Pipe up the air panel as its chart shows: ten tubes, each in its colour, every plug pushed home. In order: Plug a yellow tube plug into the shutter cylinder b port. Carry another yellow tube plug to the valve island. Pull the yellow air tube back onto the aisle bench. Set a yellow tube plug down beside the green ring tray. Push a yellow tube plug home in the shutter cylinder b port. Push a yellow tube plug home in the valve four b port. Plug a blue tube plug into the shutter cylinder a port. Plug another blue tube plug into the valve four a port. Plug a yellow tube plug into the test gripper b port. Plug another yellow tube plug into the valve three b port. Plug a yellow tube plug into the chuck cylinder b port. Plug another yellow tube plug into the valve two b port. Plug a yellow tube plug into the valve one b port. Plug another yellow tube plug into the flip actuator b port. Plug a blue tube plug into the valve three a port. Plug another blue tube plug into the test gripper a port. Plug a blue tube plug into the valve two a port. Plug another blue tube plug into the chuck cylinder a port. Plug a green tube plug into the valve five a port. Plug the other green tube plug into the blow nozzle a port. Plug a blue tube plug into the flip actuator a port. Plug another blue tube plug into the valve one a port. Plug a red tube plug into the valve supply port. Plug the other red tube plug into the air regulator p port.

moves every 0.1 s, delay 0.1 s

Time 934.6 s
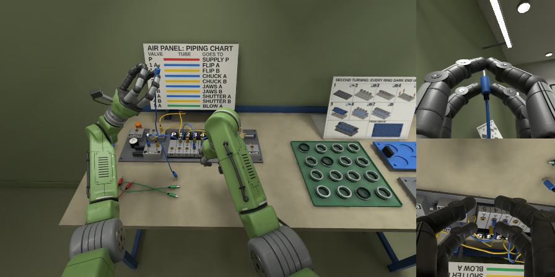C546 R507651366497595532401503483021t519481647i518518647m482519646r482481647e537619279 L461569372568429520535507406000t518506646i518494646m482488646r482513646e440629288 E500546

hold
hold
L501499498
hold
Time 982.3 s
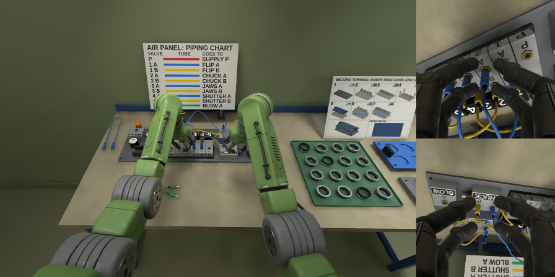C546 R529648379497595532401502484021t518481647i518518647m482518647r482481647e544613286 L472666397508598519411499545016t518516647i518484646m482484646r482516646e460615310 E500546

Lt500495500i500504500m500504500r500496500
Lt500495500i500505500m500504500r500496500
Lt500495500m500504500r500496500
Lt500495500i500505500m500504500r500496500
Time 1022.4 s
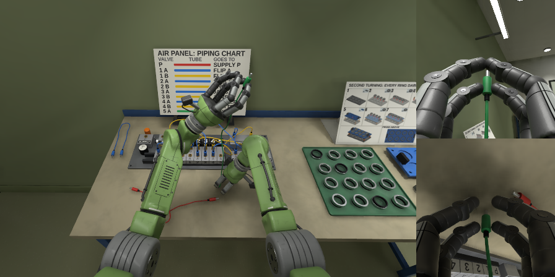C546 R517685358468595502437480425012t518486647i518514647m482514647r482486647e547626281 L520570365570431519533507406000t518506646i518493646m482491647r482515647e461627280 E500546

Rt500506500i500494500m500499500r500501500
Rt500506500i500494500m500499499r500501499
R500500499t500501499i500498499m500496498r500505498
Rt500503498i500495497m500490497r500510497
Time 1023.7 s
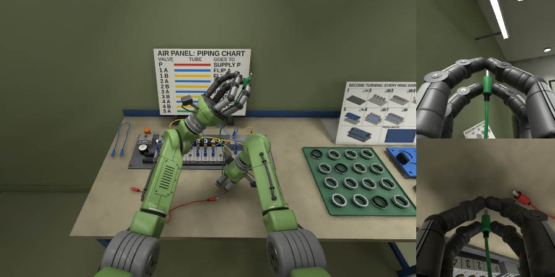C546 R518683358468595502437480425000t518494646i518507646m482512647r482488647e547625281 L520570365570431519533508406000t518506646i518493646m482491647r482515647e461627280 E500546

R512484499 L489514494503495509500
R514484500500501500500 L485517493504493512500
R515484500500502499500 L483520493505492514500
R515484501501502498500 L483520493505492514500
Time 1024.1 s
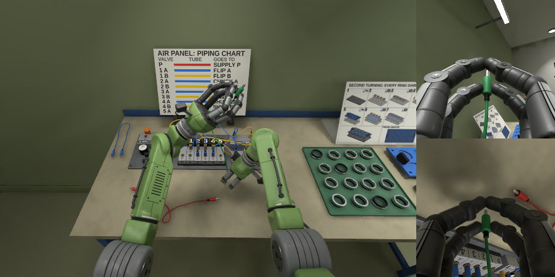C546 R524677359468595502436480426000t518494646i518507646m482512647r482488647e549623281 L516577363578441523539517410000t518506646i518493646m482491647r482515647e458629276 E500546

R515485502502504497500 L484521493506492514500
R515485503503505496500 L485520493506492514500
R516486504503507495500 L487519494507493515500
R516486505503508495500 L488517494507493515500
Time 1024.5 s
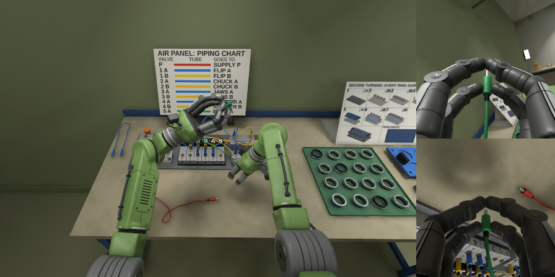C546 R530670360472596507431485429000t518494646i518507646m482512647r482488647e551621280 L510587360585456528545533417000t518506646i518493646m482491647r482515647e454631270 E500546

R515486506504508494500 L490517495507493514500
R515486507504508494500 L493518496507494514500
R515487507504509495500 L496516496508494514500
R515488508503509495500 L499514497509494514500
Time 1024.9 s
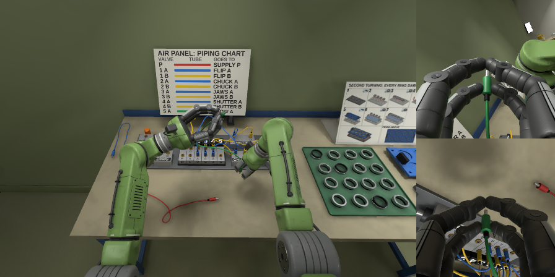C546 R537665364481597515422495438000t518494646i518507646m482512647r482488647e551620279 L508595359590471533544550425000t518506646i518493646m482491647r482515647e452632266 E500546

R516489508503509496500 L500514497509494514500
R516488509503509496500 L500513498509494514500
R517489509502508497500 L500513498509495514500
R517489509502508498500 L500513497510495514500
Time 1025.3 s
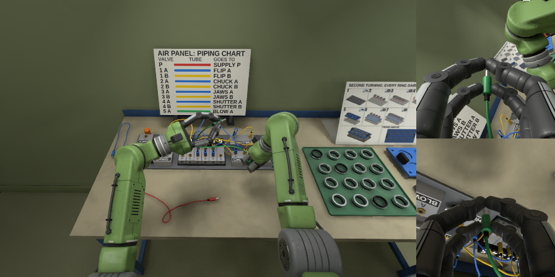C546 R544660368489597521414502448000t518494646i518507646m482512647r482488647e552619280 L508602359591485538538568437000t518506646i518493646m482491647r482515647e452632263 E500546

R517490509502508499500 L500512497510495514500
R517490510501508499500 L500512498510495513500
R517491510501507500500 L500511498510496513500
R516492510501507500500 L500511498510496514500
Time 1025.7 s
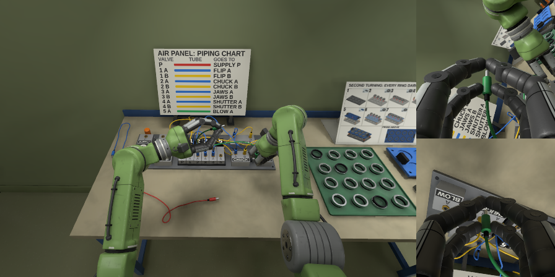C546 R552657372493597523409503458000t518494646i518507646m482512647r482488647e553617283 L508609358590496543527583450000t518506646i518493646m482491647r482515647e452633260 E500546

R516492510501507500500 L501510497510496514500
R517491511501507500500 L501510497510497514500
R517492511501508500500 L500510498510497514500
R516493511501508500500 L500510498510497514500
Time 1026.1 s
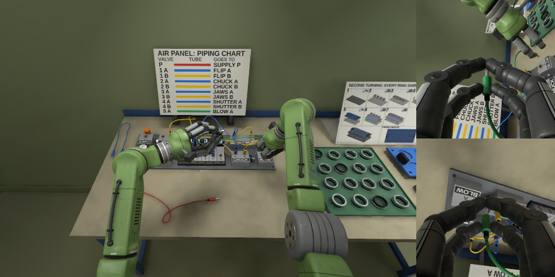C546 R559653378495597525405503469000t518494646i518507646m482512647r482488647e556613288 L508615358587509549509594466000t518506646i518493646m482491647r482515647e452634257 E500546

R516493511501507500500 L500510498510497514500
R515493511501506500500 L500509498509497514500
R513494510501506500500 L500509498509498515500
R511495508501505500500 L500509498509498515500
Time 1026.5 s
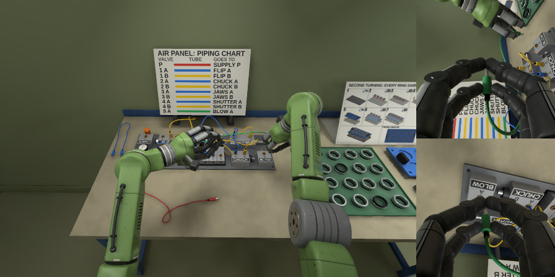C546 R565651382497597526403503477000t518494646i518507646m482512647r482488647e558611291 L508620358583518553493597478000t518506646i518493646m482491647r482515647e452634255 E500546

R509496506501504501500 L500510498509498515500
R507496505501503501500 L500509498508498515500
R503498502501502500500 L500509498507499516500
L500509498507499516500
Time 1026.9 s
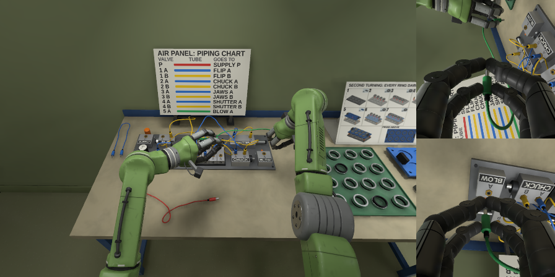C546 R569650385497596527402502483000t518494646i518507646m482512647r482488647e560609294 L508625358576529558472595489000t518506646i518493646m482491647r482515647e453635253 E500546

L500511498507499516500
R500499499 L500511498506499516500
R500499499 L501510499505500517500
L501510499505500517500
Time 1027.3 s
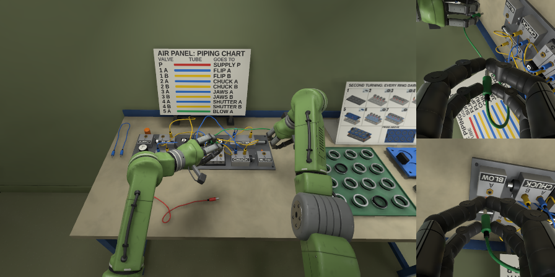C546 R569650386498596527401503483000t518494646i518507646m482512647r482488647e560609294 L507630358567540562450587498000t518506646i518493646m482491647r482515647e453635252 E500546

L501510499504500517500
L501511499503500517500
L502511500503500517500
L503512500502499517500
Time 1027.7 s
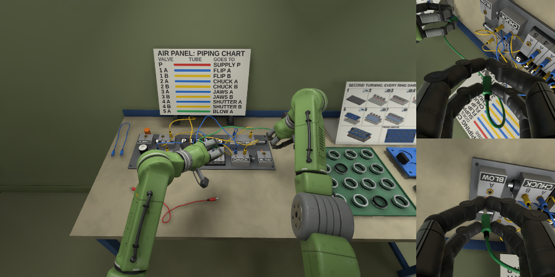C546 R569650386498596527401503483000t518494646i518507646m482512647r482488647e560609294 L507635359556552565431572503000t518506646i518493646m482491647r482515647e454634252 E500546

L504512500500499517500
L504512500499499518500
L505511501499499518500
L505512501498499517500
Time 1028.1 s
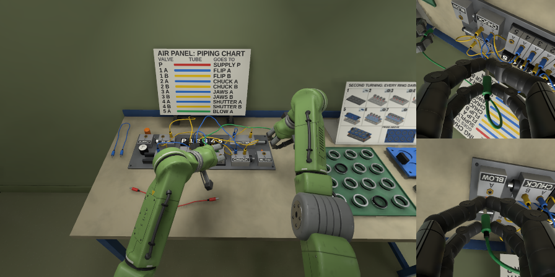C546 R569650386498596527401503483000t518494646i518507646m482512647r482488647e560609294 L508641360541564565415552502000t518506646i518493646m482491647r482515647e457633255 E500546

L506511502496499517500
L506512502495499517500
L507512503494500516500
L507513503493500516500
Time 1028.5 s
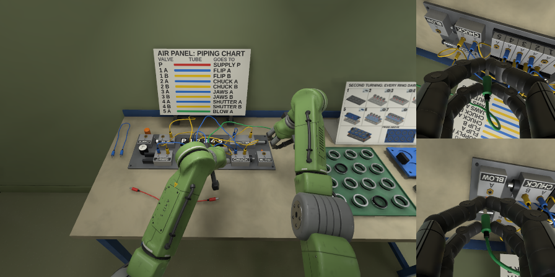C546 R569650386498596527401503483000t518494646i518507646m482512647r482488647e560609294 L509646361523575562405530499000t518506646i518493646m482491647r482515647e462631261 E500546

L508513503491500515500
L508513503490500514500
L507512503490501512500
L506511503490501510500
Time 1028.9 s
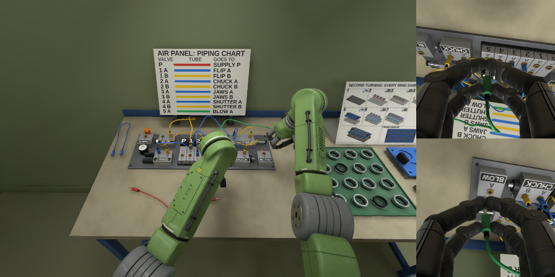C546 R569650386498596527401503483000t518494646i518507646m482512647r482488647e560609294 L512651362506586551400509497000t518506646i518493646m482491647r482515647e469625270 E500546

L504509502492501507500
L503505501494501505500
L501503500
L499500499499500501500
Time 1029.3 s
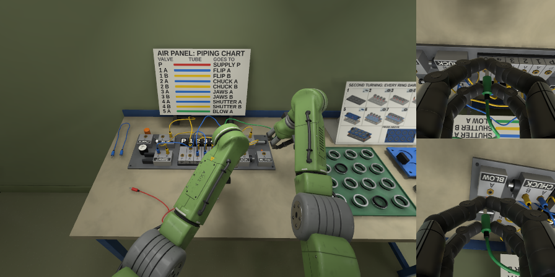C546 R569650385498596527401503483000t518494646i518507646m482512647r482488647e559609294 L513655363498591542400498498000t518506646i518493646m482491647r482515647e475621277 E500546

hold
hold
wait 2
L499500499
hold
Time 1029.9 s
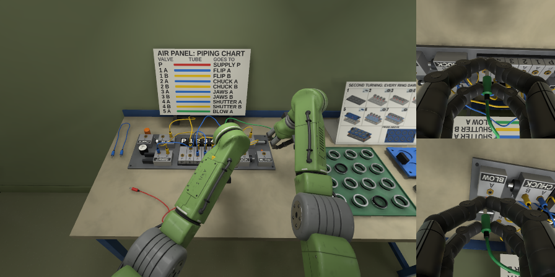C546 R569650385498596527401503483000t518494646i518507646m482512647r482488647e560609294 L513655363497591541400498498000t518506646i518493646m482491647r482515647e475620277 E500546

hold
hold
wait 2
R498502500501500501500
R496506501502500502500
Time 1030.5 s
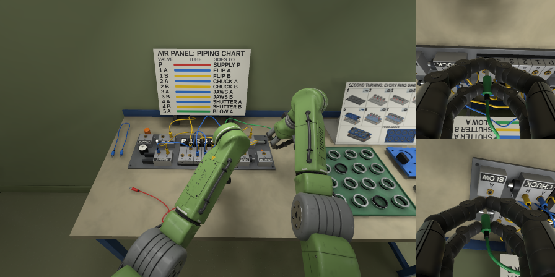C546 R569650386498596527401503483000t518494646i518507646m482512647r482488647e560609294 L513655363497591541400498498000t518506646i518493646m482491647r482515647e475620277 E500546

R495511503503500502500
R494514504504499502500
R493516504504499502500
R494516504503500502500
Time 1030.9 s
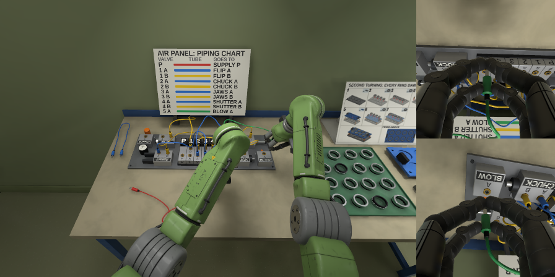C546 R567655388495595531402500483000t518494646i518507646m482512647r482488647e559612293 L513655363497591541400498498000t518506646i518493646m482491647r482515647e475620277 E500546

R495515504502500502500
R497514505
R498515505
R498515504
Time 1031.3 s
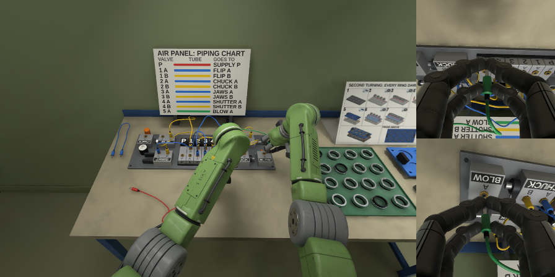C546 R565662390493594533402499482000t518494646i518507646m482512647r482488647e559615293 L513655363497591541400498498000t518506646i518493646m482491647r482515647e475620277 E500546

R498515503
R498515502
R498513500
R499509499
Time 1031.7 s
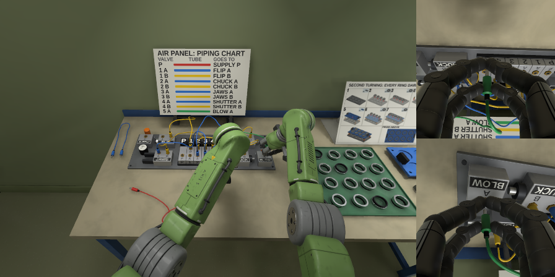C546 R565669392493594533402498482000t518494646i518507646m482512647r482488647e559617294 L513655363497591541400498498000t518506646i518493646m482491647r482515647e475620277 E500546

hold
hold
R499499499
hold
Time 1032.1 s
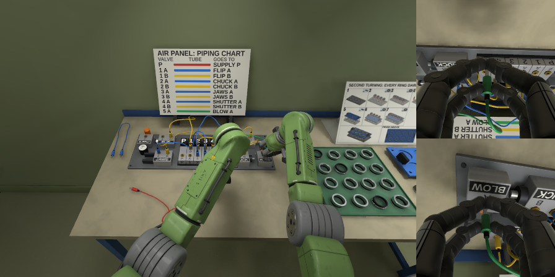C546 R565671392493594533402499482000t518494646i518507646m482512647r482488647e559618294 L513655363497591541400498498000t518506646i518493646m482491647r482515647e475620277 E500546

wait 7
R499499498
R499500498
R499502498
R500504499
R500505499
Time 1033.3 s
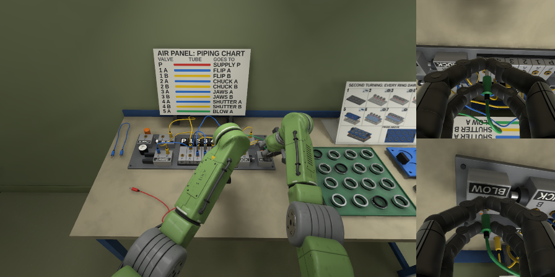C546 R565672392493594533402499482000t518494646i518507646m482512647r482488647e559619294 L513655363497591541400498498000t518506646i518493646m482491647r482515647e475620277 E500546

R499504499
R499504499
R499504498
R499503498
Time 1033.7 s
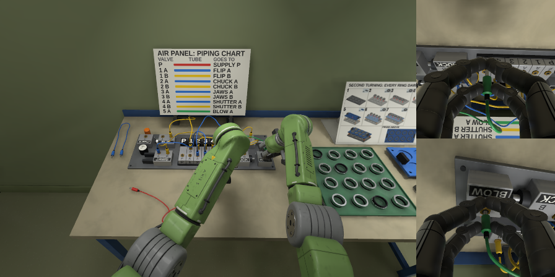C546 R565674392493594534402499482000t518494646i518507646m482512647r482488647e559619294 L513655363497591541400498498000t518506646i518493646m482491647r482515647e475620277 E500546

hold
hold
hold
hold
